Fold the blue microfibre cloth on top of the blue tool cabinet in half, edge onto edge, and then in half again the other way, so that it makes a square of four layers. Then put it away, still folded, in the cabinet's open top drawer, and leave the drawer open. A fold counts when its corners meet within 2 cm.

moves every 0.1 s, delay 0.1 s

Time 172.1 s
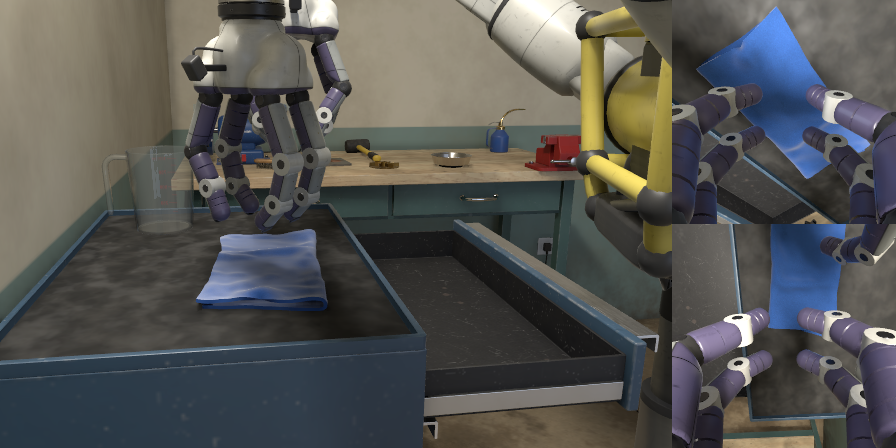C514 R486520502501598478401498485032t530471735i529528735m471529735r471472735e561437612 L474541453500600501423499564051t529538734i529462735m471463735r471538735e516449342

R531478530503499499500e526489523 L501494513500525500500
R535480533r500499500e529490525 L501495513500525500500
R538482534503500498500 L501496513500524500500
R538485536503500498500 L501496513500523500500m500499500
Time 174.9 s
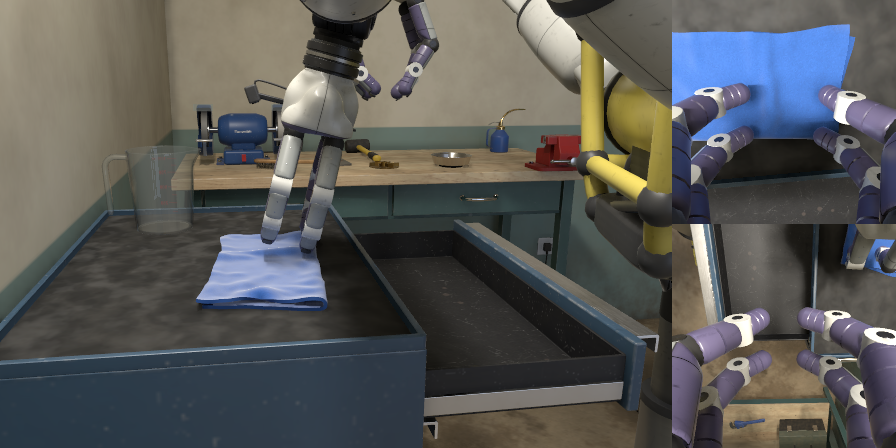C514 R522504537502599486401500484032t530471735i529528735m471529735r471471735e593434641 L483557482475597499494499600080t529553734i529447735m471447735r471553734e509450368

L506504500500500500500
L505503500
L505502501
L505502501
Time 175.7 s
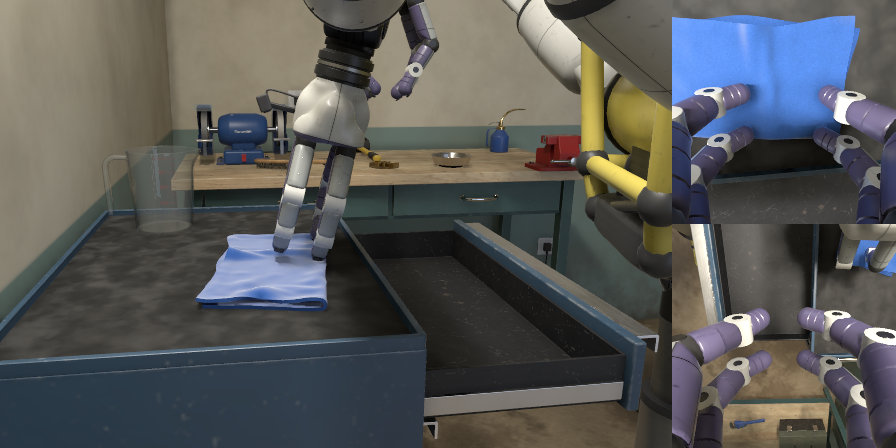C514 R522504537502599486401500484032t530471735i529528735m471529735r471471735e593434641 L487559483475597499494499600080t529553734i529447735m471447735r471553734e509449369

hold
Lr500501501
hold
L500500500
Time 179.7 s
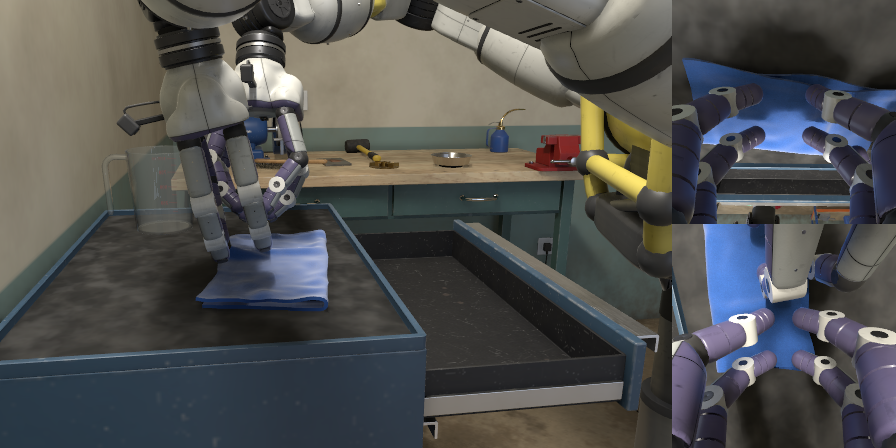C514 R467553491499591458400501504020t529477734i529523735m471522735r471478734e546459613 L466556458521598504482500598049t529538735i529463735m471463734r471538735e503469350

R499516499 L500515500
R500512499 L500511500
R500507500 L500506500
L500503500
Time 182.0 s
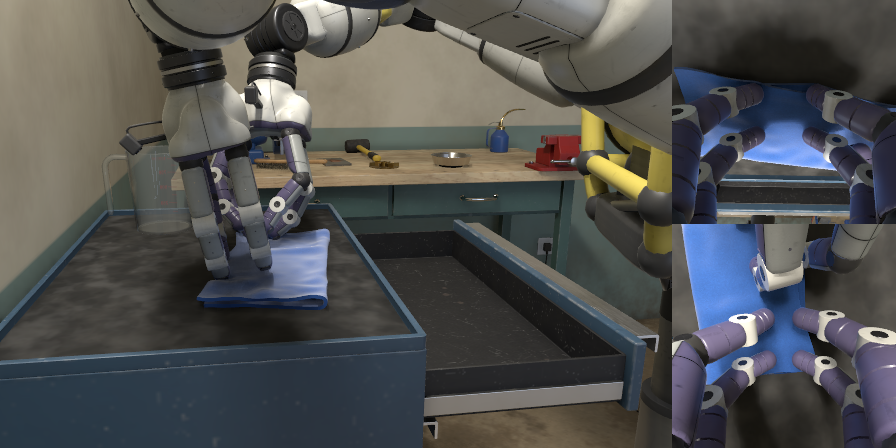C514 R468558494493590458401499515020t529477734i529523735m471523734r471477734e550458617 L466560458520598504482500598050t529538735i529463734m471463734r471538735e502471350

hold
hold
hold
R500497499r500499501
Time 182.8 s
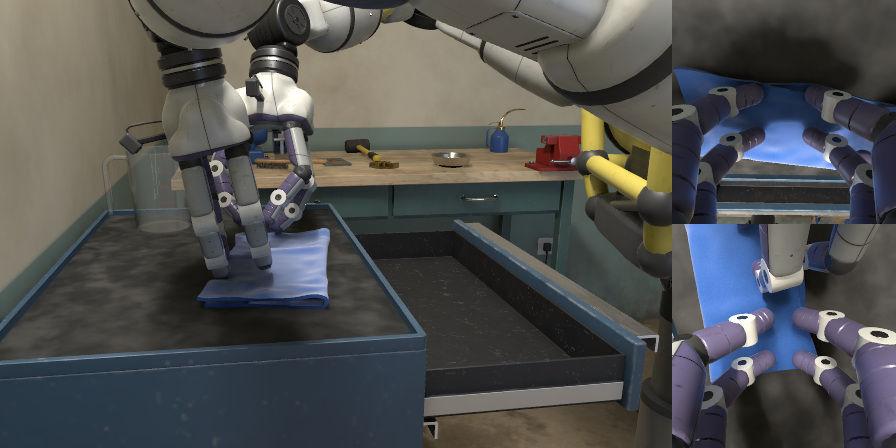C514 R469554494493591458401499516020t529477734i529523735m471523734r471476735e551456617 L466560458520598504482500598049t529537734i529462735m471463734r471538735e502471350

R509475500504497499500 L502489500501501501500t500501500
R515471502506494499500 L504484500500502502500
R521468504508493499500 L505480501500502503500i500501499
R526463507509492499500e512473490 L507478503499503504500i500502499e507482500
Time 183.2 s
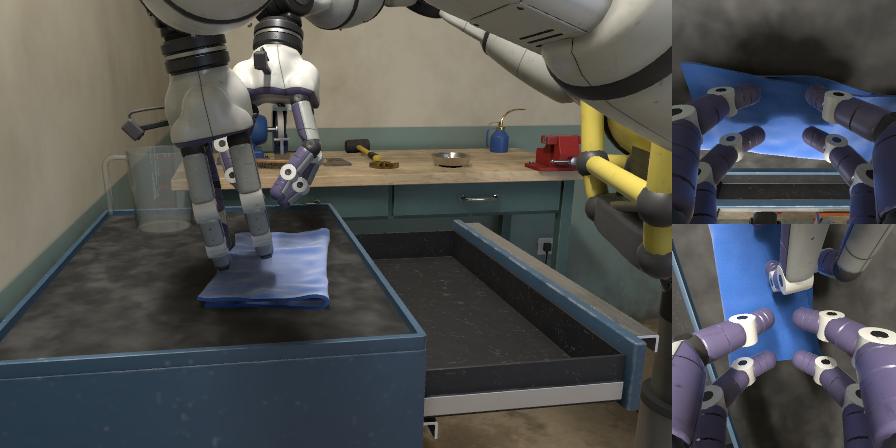C514 R475542496496593465400499509020t529477734i529523735m471523734r471477734e554448615 L467553458518598504484499599052t529538734i529460736m471463734r471538735e504468349

R529458509509491499500e516471492 L508477504499504505500
R531456513508491499500e518474496 L510478507499505506500
R531459518508492499500e520478502 L510480509499505506500
R533463523507493499500e523481508 L510483509499505505500
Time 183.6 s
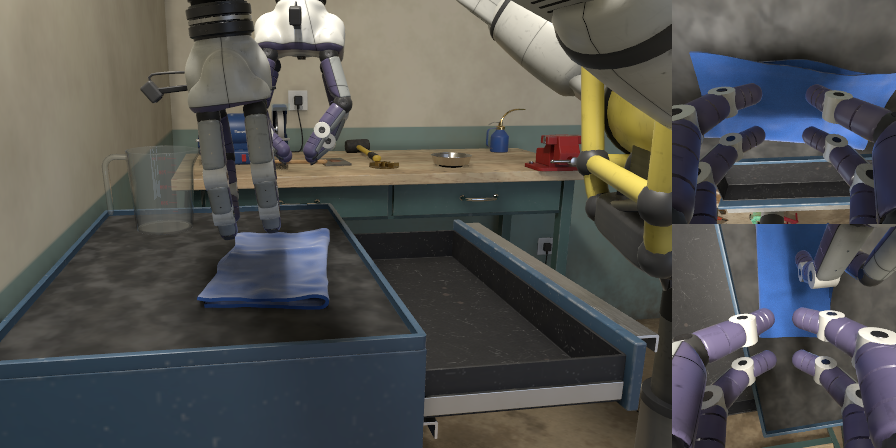C514 R488524502499597475400498497020t529477734i529523735m471523734r471477734e562437615 L471544461509600502491499600051t529538734i529461735m471463734r471538735e507460350

R535466527506494498500e525484513 L510486508499504504500
R537471531505495498500e527488518 L509489506500503503500
R537475534505495498500e528491522 L508491505500502503500
R537479536504495498500e528495524 L506493504500502502500
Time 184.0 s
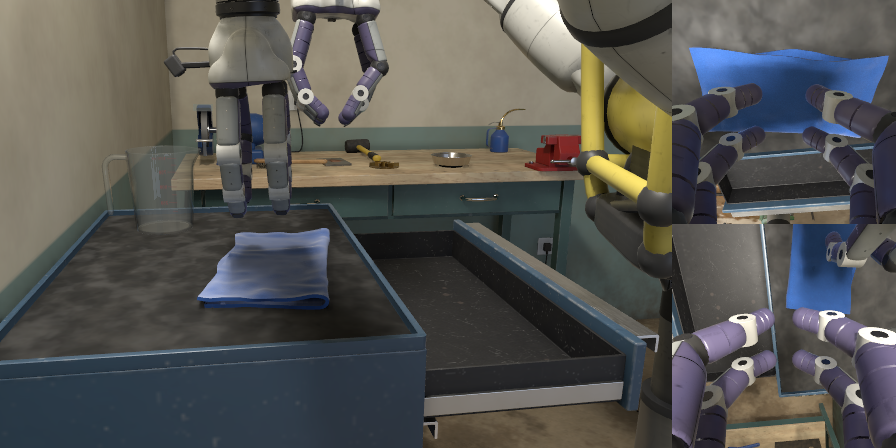C514 R503512515500598481401498489020t529477734i529523735m471523734r471477734e575432624 L474539463503600501496499600051t529538734i529461735m471463734r471538735e509455351

R537481538504496498500e530497526 L506494504500502502500
R535486540504497498500e529501527 L505496503
R532490538e527504526 L504497502
R525494531502498497500e522505521 L502499501
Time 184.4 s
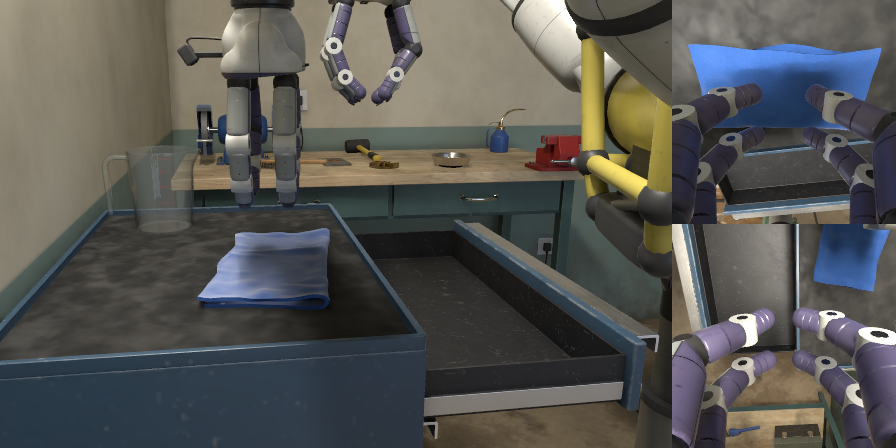C514 R518505531499599484401497485020t529477734i529523735m471523735r471477734e590432637 L476537465501600501498499600051t529538734i529461735m471463734r471538735e510453351

R518497522 L502500501
R508500511502499498500
hold
R500501500
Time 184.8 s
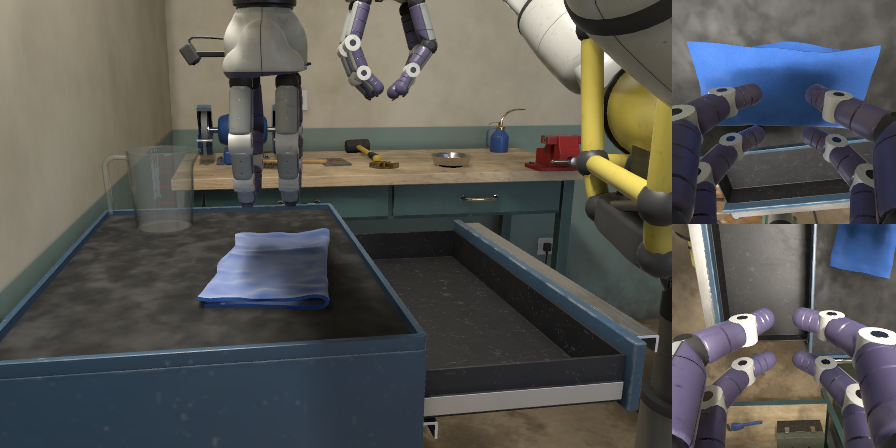C514 R522504537501599485401498484020t529477734i529523735m471523735r471477734e594434641 L477537465501600501498499600051t529538734i529461735m471463734r471538735e510453351

hold
L500501500
L501509499499500501500
L502518498
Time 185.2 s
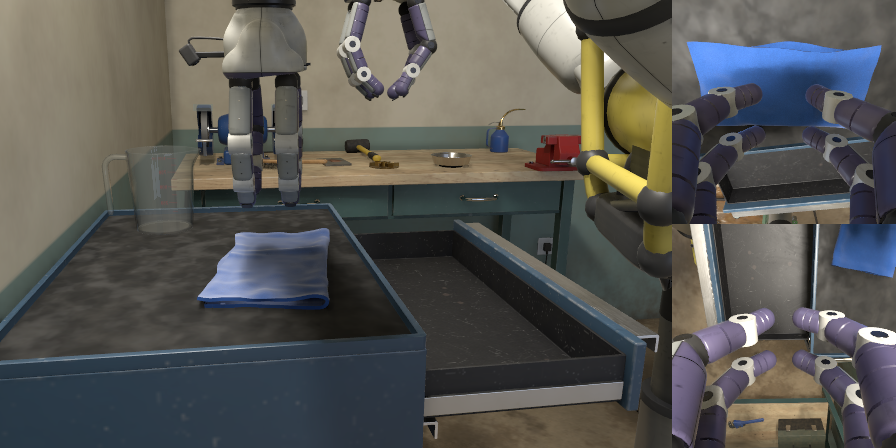C514 R522504537502599486401499484020t529477734i529523735m471523735r471477734e594433641 L477538465501600501498499600051t529538734i529461735m471463734r471538735e510454351

L503526498
R500500500 L502528497
L502529497500500501500
L501528499e496508499
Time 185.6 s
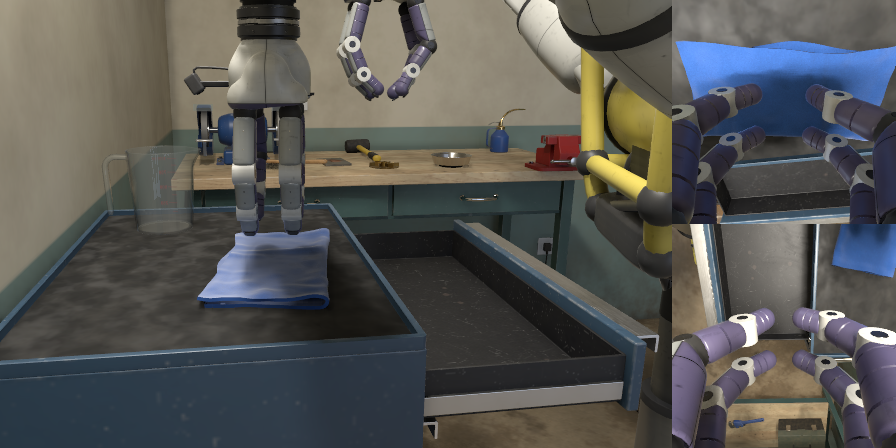C514 R523505537502599486401499484020t529477734i529523735m471523735r471477734e594434641 L478550464500600500497500600051t529538734i529461735m471463734r471538735e508459350

L500525500e497506501
L500522500
L500517499
L500512499
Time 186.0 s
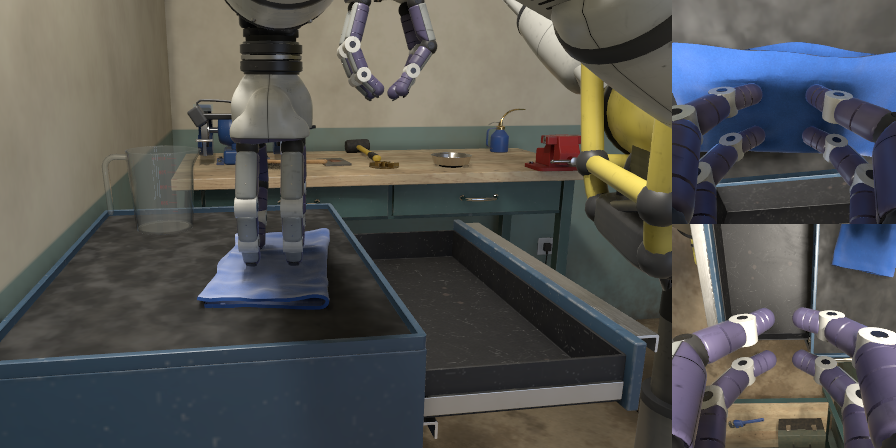C514 R522505537502599486401499484020t529477734i529523735m471523735r471477734e594434641 L478560464500600500497500600051t529538734i529461735m471463734r471538735e506461350

L500506500
hold
R500500500 Li500501500
Lt500500501
L500502500m500499501
hold
L500503500
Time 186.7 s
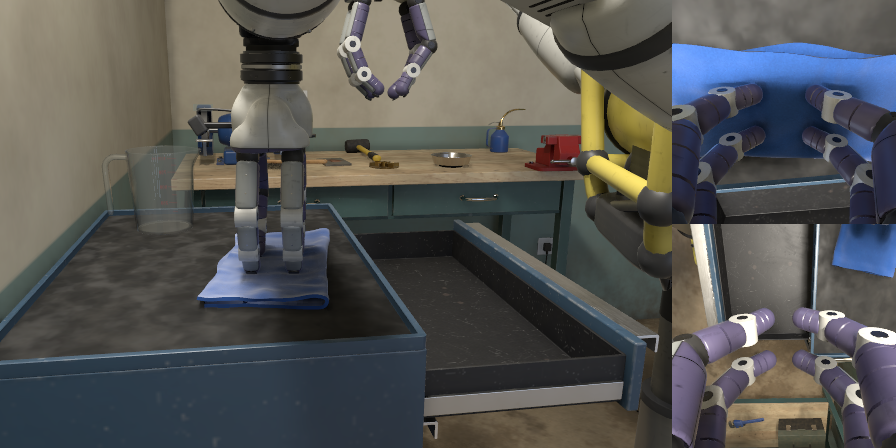C514 R523504537502599486401499484020t529477734i529523735m471523735r471477734e594433641 L478561464499600500497500600049t529537735i529463734m471462734r471537735e506462350

Lm500499500
Lt500501500i500501499
L500503500
hold
Lr500501500
hold
Lt500499500i500499500r500501500
Lt500495499i500505499m500506499r500494499
L500504500t500491498i500511498m500512497r500488497
Lt500489496i500516496m500516495r500484495
Lt500493498i500510498m500510498r500489498
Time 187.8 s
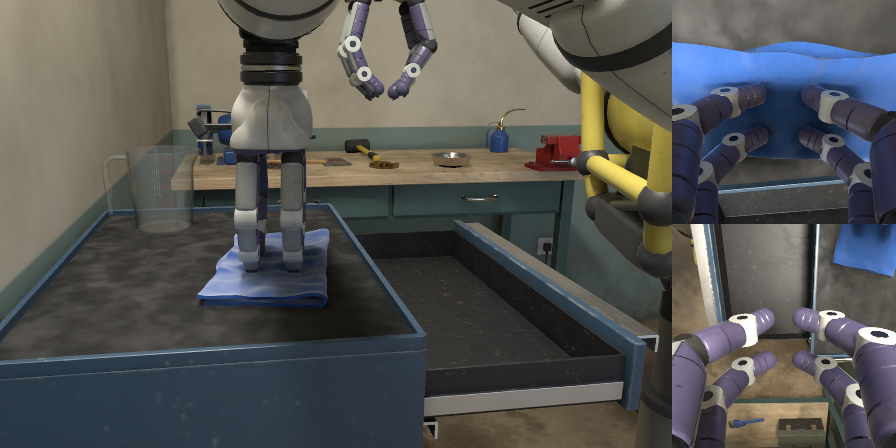C514 R523504537502599486401499484020t529477734i529523735m471523735r471477734e594434641 L478562464499600500497500600031t529529732i529472732m471473732r471527731e506463350

Lt500498500i500503500m500503500r500497500
L501502499t500501502i500497502m500497502r500502502
L501503499i500496502m500497502r500504502
Li500496502m500496502r500504502
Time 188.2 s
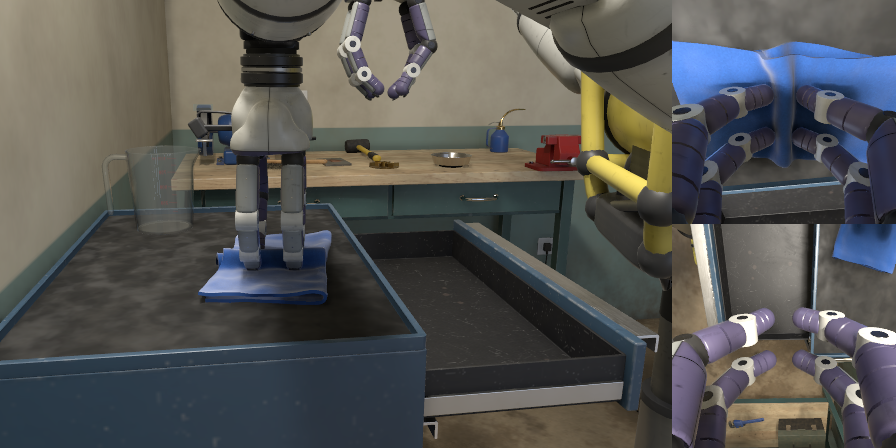C514 R523504537502599486401499484020t529477734i529523735m471523735r471477734e594433641 L478562464499600500497500600026t529527733i529475732m471476732r471524732e506463350

hold
L500504500t500502501m500497502r500503502
Lt500503502i500496502m500496502r500504502
Lt500505502i500494502m500493502r500507502
Lt500507501i500493502m500492502r500508502
L500504499i500493502m500492502r500508502
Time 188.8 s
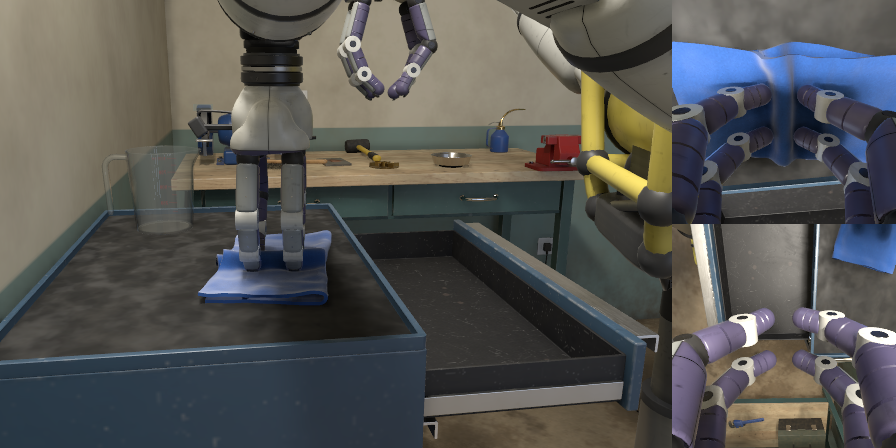C514 R523504537502599486401499484020t529477734i529523735m471523735r471477734e594433641 L478562464499600500497500600033t529529734i529471733m471472733r471528733e506463350

Lt500506501i500493502m500493502r500508502
Lt500502501i500498501m500497501r500503501
L501504500t500495499i500507498m500507498r500493498
Lt500487496i500517495m500517495r500482495
Lt500482494i500526491m500525491r500474491
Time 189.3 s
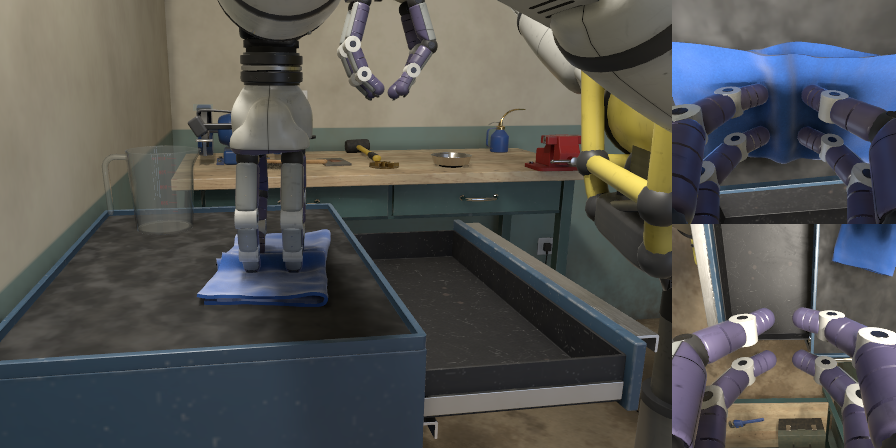C514 R523504537502599486401499484020t529477734i529523735m471523735r471477734e594434641 L478562464499600500497500600033t529530734i529472733m471472733r471528733e506463350

L500503499t500483494i500525491m500524491r500475491
Lt500480493i500527488m500528488r500472488
L500502500t500481493i500527488m500529487r500471487
L500503500t500481492i500527487m500530486
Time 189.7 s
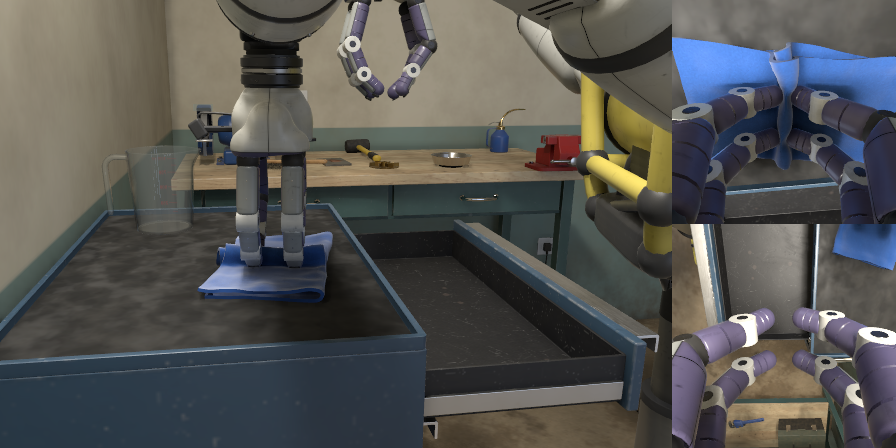C514 R523504537502599486401499484020t529477734i529523735m471523735r471477734e594434641 L478562464499600500497500600005t529517730i529487729m471484729r471515729e506463350

Lt500480492i500529487m500531486r500470486
L500503500i500529486
L500504500r500469486
Lt500479491i500530485m500532485r500468485
hold
L500504499t500478490i500531485m500533484
Lm500534484r500468484
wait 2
L500494499496500499500r500467484
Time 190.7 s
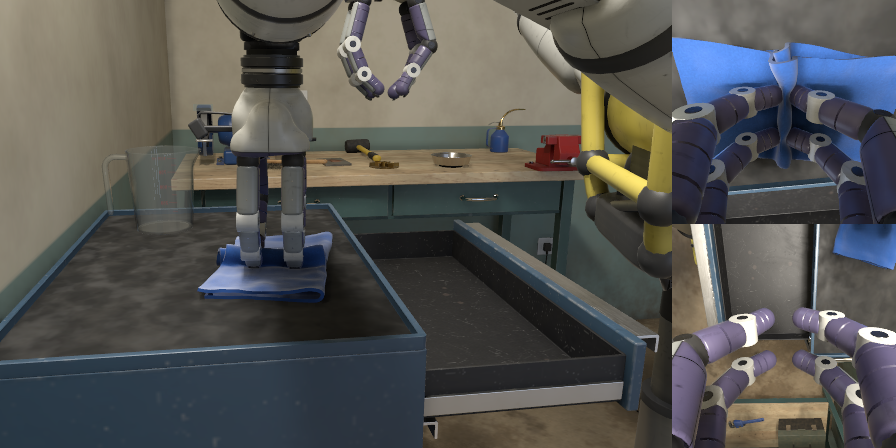C514 R523504537502599486401499484020t529477734i529523735m471523734r471477734e594434641 L478562464499600500498500600004t529517731i529487730m471485731r471515731e506463350

L500482498493500499500
L500472497491500499500i500532484
L501467494490500499500t500477490m500534483
L501467490489500499500
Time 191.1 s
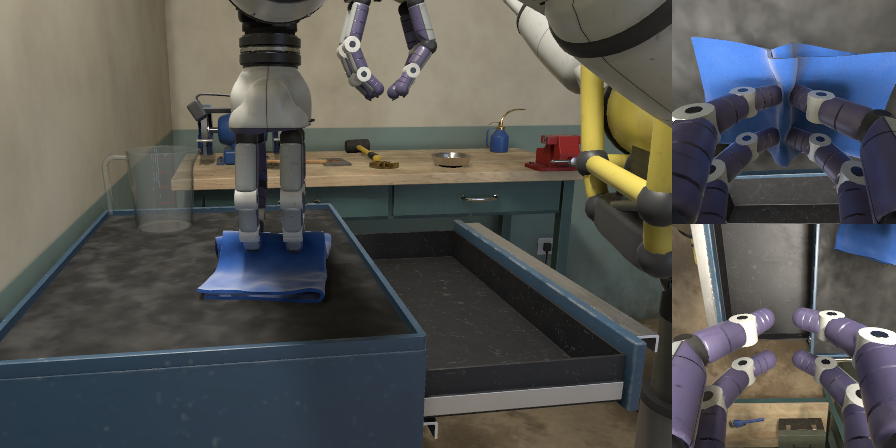C514 R523504537502599486401500484020t529477734i529523735m471523735r471477734e593433641 L478552461501599490498510599004t529516732i529486731m471484732r471514731e507457356

L500467486488500500500i500533483m500535482r500466483e509475522
L500468482487500500500t500477489
L500467478487500500500m500536482
L500468473488500500500i500534482
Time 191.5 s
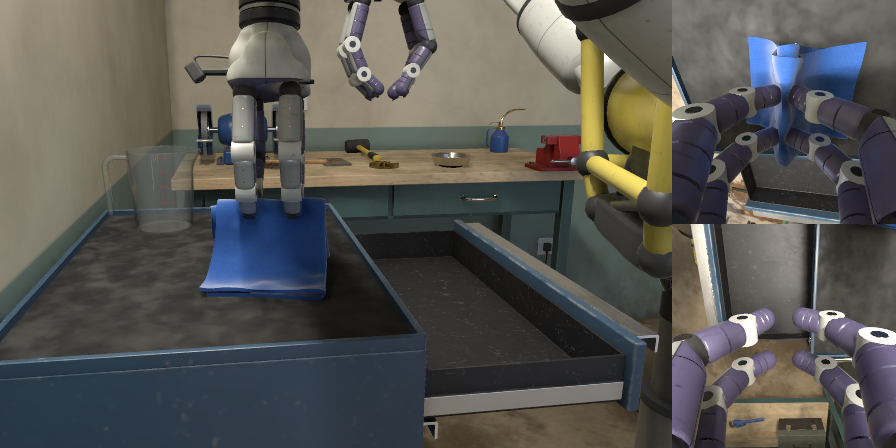C514 R523504537502599486401499484020t529477734i529523735m471523735r471477734e593434641 L478538453501597474498526597004t529515732i529486732m471484732r471514731e510448362

L500469470489500500500r500466483e516473506
L501471469490500500500e521467504
L502474471491500500500e520471501
L501479472493500500500i500535482e521473500
